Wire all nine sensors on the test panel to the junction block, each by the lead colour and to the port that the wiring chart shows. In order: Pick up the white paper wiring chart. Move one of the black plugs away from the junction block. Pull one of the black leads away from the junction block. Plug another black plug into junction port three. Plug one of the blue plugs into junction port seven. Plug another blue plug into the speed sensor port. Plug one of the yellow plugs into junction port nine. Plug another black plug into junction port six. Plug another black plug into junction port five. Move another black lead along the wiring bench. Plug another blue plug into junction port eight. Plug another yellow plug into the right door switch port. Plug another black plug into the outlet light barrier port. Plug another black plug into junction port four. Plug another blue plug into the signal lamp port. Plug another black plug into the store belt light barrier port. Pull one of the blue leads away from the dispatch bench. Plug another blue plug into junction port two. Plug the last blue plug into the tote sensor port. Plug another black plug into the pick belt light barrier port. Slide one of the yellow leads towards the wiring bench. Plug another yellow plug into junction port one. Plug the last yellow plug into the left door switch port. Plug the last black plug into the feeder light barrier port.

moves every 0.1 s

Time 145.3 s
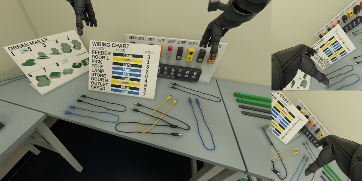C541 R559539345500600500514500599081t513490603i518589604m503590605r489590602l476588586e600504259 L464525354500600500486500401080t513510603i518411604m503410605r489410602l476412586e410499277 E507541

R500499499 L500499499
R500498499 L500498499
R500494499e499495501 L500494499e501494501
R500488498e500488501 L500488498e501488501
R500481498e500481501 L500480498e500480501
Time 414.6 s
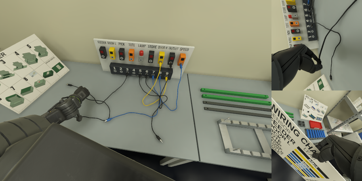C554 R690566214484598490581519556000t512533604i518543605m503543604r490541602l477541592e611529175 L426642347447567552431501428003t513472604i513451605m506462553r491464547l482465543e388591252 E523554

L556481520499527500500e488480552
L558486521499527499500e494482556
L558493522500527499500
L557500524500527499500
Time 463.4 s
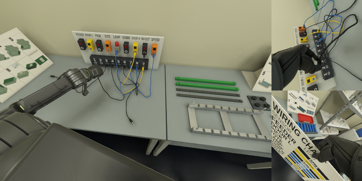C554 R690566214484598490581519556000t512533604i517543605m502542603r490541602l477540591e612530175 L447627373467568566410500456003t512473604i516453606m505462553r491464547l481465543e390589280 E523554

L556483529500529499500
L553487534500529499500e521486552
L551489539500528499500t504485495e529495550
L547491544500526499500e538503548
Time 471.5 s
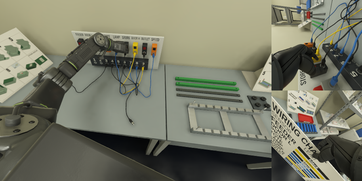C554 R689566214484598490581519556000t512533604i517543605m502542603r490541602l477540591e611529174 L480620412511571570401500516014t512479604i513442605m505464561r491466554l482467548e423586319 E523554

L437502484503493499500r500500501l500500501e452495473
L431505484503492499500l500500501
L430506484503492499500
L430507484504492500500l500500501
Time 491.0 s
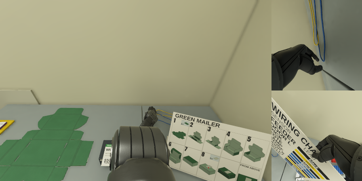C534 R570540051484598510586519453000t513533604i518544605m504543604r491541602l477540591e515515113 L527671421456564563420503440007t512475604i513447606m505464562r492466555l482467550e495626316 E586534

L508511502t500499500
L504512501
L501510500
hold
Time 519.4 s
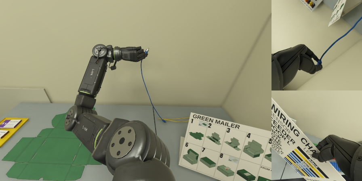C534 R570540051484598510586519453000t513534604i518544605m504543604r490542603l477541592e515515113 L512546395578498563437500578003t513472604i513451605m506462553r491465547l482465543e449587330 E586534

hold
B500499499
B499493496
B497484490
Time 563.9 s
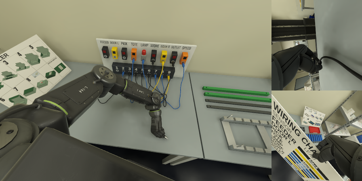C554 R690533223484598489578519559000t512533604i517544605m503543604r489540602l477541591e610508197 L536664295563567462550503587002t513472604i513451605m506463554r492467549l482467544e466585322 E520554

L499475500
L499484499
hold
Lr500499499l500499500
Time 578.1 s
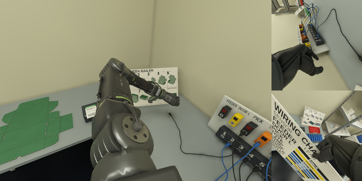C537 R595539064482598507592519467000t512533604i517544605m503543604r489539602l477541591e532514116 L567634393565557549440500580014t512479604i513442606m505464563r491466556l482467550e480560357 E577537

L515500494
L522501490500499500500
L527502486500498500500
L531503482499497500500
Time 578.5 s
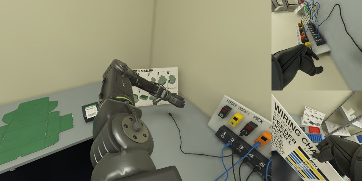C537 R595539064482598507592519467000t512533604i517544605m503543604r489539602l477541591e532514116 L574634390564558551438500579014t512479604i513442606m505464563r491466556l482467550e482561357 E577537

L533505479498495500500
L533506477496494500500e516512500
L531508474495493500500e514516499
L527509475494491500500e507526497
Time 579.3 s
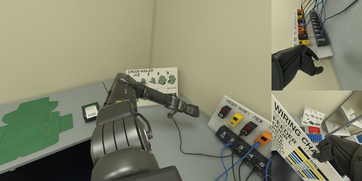C537 R595539064482598507592519467000t512533604i517544605m503543604r489539602l477541591e531514116 L590641376552565555423508563014t512479604i513442606m505464563r491466556l482467550e487575356 E577537

L486508503492480502500
L476507512493478503500
L467504520493477504500
L461503525495476505500e472515488
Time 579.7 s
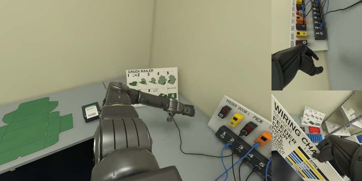C537 R595539064482598507592519467000t512533604i517544605m503543604r489539602l477541591e531514117 L582644379533573560408509539014t512479604i513442606m505464563r491466556l482467550e480583353 E577537

L456500529496477505500e471514487
L453498530497478505500e470511487
L452496529499480505500e472507488
L455494527500482505500e475504489
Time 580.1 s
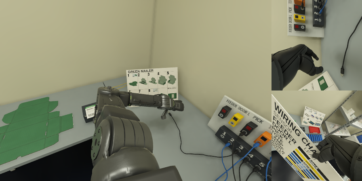C537 R595539064482598507592519467000t512533604i517544605m503543604r489539602l477541591e531514117 L566644389513577563401505515014t512479604i513442606m505464563r491466556l482467550e471586349 E577537

L460493523500485505500
L467494519500488504500
L476495513501491503500
L486497508
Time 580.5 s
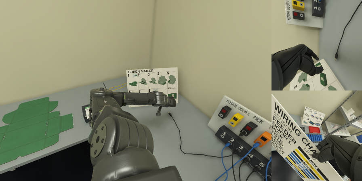C537 R595539064482598507592519467000t512533604i517544605m503543604r489539602l477541591e531514116 L555642395501577564400500501014t512479604i513442606m505464563r491466556l482467550e464586346 E577537

hold
L498499501500499500500
hold
hold
hold
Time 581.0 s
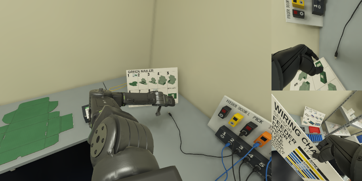C537 R595539064482598507592519467000t512533604i517544605m503543604r489539602l477541591e531514116 L554641396500577564400500500014t512479604i513442606m505464563r491466556l482467550e463587346 E577537

L488500503502497500500
L475501505504494500500
L457501508507489501500
L444501510509485501500
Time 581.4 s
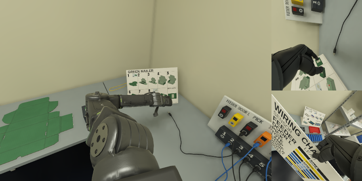C537 R595539064482598507592519467000t512533604i517544605m503543604r489539602l477541591e531514116 L550642397497575566400500496014t512479604i513442606m505464563r491466556l482467550e459590342 E577537

L436500512510482502500
L432501512511481502500
L432501513511481503500
L432502513511482504500
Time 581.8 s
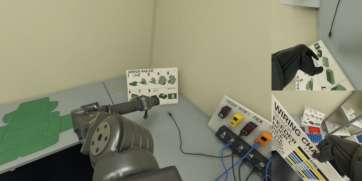C537 R595539064482598507592519467000t512533604i517544605m503543604r489539602l477541591e532514117 L526641402480566572404500473014t513479604i513442606m505464563r491466556l482467550e448597329 E577537

L433502513511482505500e482516464
L433502513511481505500e485515466
L433502513510481505500
L435502513510482505500
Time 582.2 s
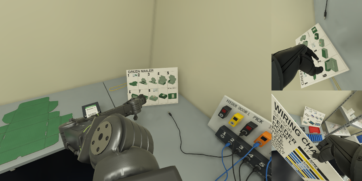C537 R595539064482598507592519467000t512533604i517544605m503543604r489539602l477541591e532514117 L503641406462556574411500454014t513479604i513442606m505464563r491466556l482467550e442602317 E577537

L445502512508485505500
L458502509506488504500
L475502505504492503500
L488501503
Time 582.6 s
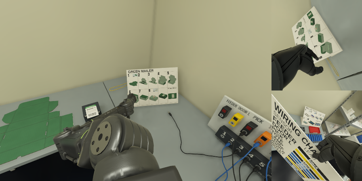C537 R595539064482598507592519467000t512533604i517544605m503543604r489539602l477541591e532514117 L487641409448548571419500441014t513479604i513442606m505464563r491466556l482467550e441605311 E577537

hold
hold
hold
hold
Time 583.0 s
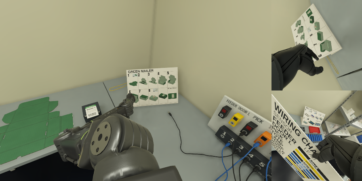C537 R595539064482598507592519467000t512533604i517544605m503543604r489539602l477541591e532514117 L486641409447547571420500440014t513479604i513442606m505464563r491466556l482467550e442606310 E577537

hold
hold
L501501502
hold
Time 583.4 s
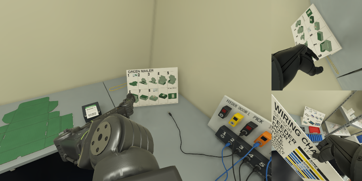C537 R595539064482598507592519467000t512533604i517544605m503543604r489539602l477541591e532514117 L486641410447547571420500440014t513479604i513442606m505464563r491466556l482467550e442606310 E577537

hold
hold
hold
B501503501
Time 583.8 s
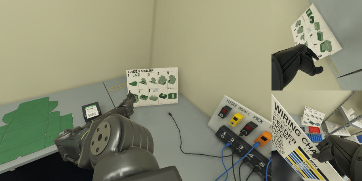C537 R595539064482598507592519467000t512533604i517544605m503543604r489539602l477541591e532514117 L486642410447547571420500440014t513479604i513442606m505464563r491466556l482467550e442606311 E577537

B503510506
Ri499476485m501496498r502494497 B505521513
B508533519
B511543525
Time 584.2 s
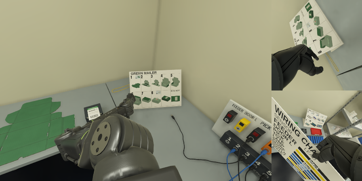C537 R595540065482598508592519467000t512533604i517544605m503543604r489539602l477541591e532514122 L486641411447546571420501440014t513479604i513442606m505464563r491466556l482467550e442606316 E577537

B513552530
B513559534
B514563536
B515565538
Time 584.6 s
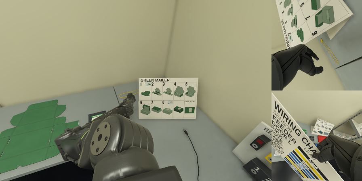C537 R595539065482598507592519467000t512533604i517543605m504543604r489540602l477541591e531514117 L486642410447547571420500440014t513479604i513442606m505464563r491466556l482467550e442606311 E577537

B516566539
B515564538
B514560535
B512554531
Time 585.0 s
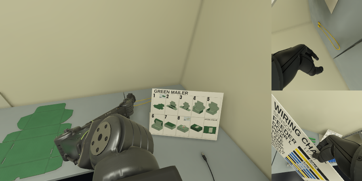C537 R595539064482598507592519467000t512533604i517543605m504543604r489540602l477541591e531514116 L486642409447547571420500440014t513479604i513442606m505464563r491466556l482467550e441606310 E577537

B511546526
B509536521
B507525515
B503514508
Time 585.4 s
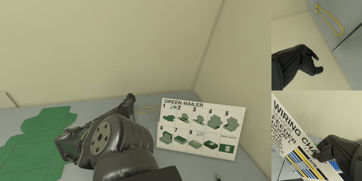C537 R595538064482598507592519467000t512533604i517543605m504543604r489540602l477541591e532514115 L486642409447547570420500440014t513479604i513442606m505464563r491466556l482467550e442606309 E577537

hold
hold
hold
hold
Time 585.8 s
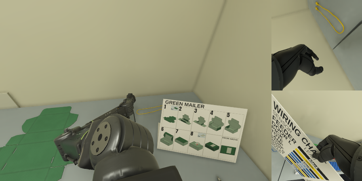C537 R595539064482598508592519467000t512533604i517543605m504543604r489540602l477541591e532514117 L486641410447547571420500440014t513479604i513442606m505464563r491466556l482467550e442606311 E577537

hold
hold
hold
hold
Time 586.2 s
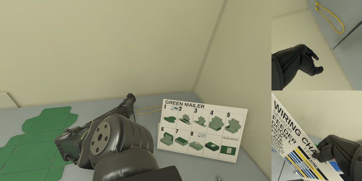C537 R595539064482598507592519467000t512533604i517543605m504543604r489540602l477541591e532514116 L486642410447547571420500440014t513479604i513442606m505464563r491466556l482467550e442606310 E577537

hold
hold
hold
hold
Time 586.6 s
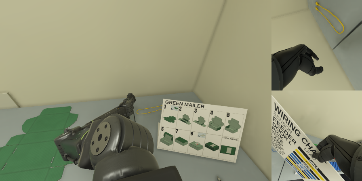C537 R595539064482598507592519467000t512533604i517543605m504543604r489539602l477541591e532514117 L486641410447547571420500440014t513479604i513442606m505464563r491466556l482467550e442606311 E577537

L506510500498504499500t500498500i500504499
L514520499497508498500t500496501i500506500
L522531498495512496500i500505500
L527539497494515495500t500496500
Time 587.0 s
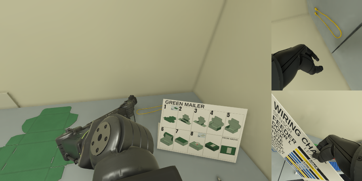C537 R595539064482598507592519467000t512533604i517543605m504543604r489540602l477541591e532514117 L489645409451549572417500444009t513477605i513446606m505464563r491466556l482467550e443607311 E577537

L530543497493517494500t501492498i501508498m500500499r500500499l501500499
L531544497493518495500t500498500i500501500m501500500r501500500l501500500
L527538498494516495500r501500500
L522531498495513496500r500500501
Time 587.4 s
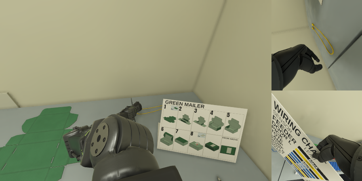C537 R595539064482598507592519467000t512533604i517543605m504543604r489540602l477541591e532514117 L501661408471557576407502463003t513472605i513449605m506464562r492466555l483467550e447609314 E577537

L513519499497508497500t500501500r499500500
hold
L501503500499502499500m499500500
hold
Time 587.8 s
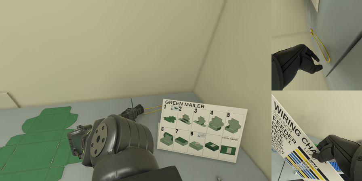C537 R595539064482598507592519467000t512533604i517543605m504543604r489540602l477541591e532514117 L505666408478560577405503470005t513473605i513448606m506464562r491466556l482467550e449609316 E577537

Ri499477486m500495497
hold
L499505502500498500500
Rm501496498 L499513504500496500500
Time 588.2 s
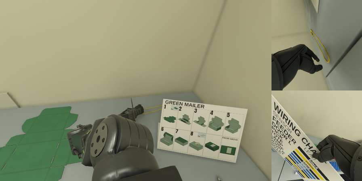C537 R595539064482598507592519467000t512533604i517543605m503542604r489540602l477541591e532514117 L505666408478560577405503470005t513473605i513448606m505464563r491466556l482467550e449609316 E577537

L500519504500494500500
L500520504499495500500
L500518503499496500500
Rt500531482m500495497 L500515502
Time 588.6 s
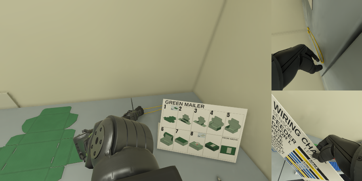C537 R595539064482598507592519467000t512533604i517543605m504543604r489540602l477541591e532514117 L504673409473560575407503464005t513473605i513448606m505464563r491466556l482467550e454614315 E577537

L500511501500499500500
L500506500
L499503500
Li500499500
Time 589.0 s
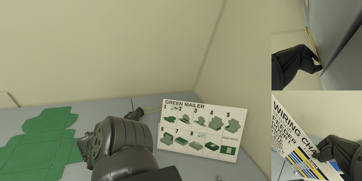C537 R595539064482598507592519467000t512533604i517543605m504542604r489540602l477541591e532514117 L505675409473560575407503464005t512473604i513448606m505464563r491466556l482467550e457616314 E577537

hold
Lt502501500
Lt501498500i500503500
Lt501495500i501505500
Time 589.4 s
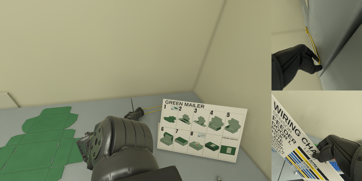C537 R595539064482598507592519467000t512533604i517543605m504542604r489540602l477541591e532514117 L505675409473560575407503464005t512473604i513448606m505464563r491466556l482467550e457616314 E577537

Li501506500
Lt501495500i501507499
Lt501495500i501508499
Li501508499
